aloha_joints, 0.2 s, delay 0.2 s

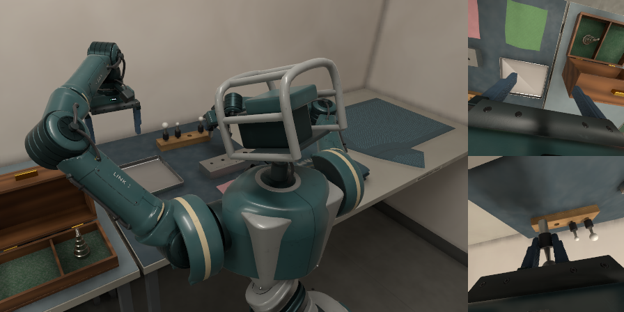R joints 106 39 -97 97 -117 69 -115, 619 -163 115, 71 0 -70, 0 100 0, 24. L joints -24 143 49 87 -43 101 -145, 413 247 272, 0 0 -100, 0 100 0, 110. Torso joints 255. Base. Camera -458 453 718, 71 -48 -51, -54 -84 5
[-0.421, 2.493, 0.859, 1.511, -0.751, 1.764, -2.525, 1.00, 1.853, 0.674, -1.692, 1.696, -2.046, 1.204, -2.007, 0.22, 0.255, 0.000, 0.000, 0.000]

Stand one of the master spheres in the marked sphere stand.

[-0.420, 2.493, 0.859, 1.512, -0.751, 1.764, -2.524, 1.00, 1.887, 0.936, -1.684, 1.987, -2.043, 1.249, -1.998, 0.00, 0.255, 0.000, 0.000, 0.000]
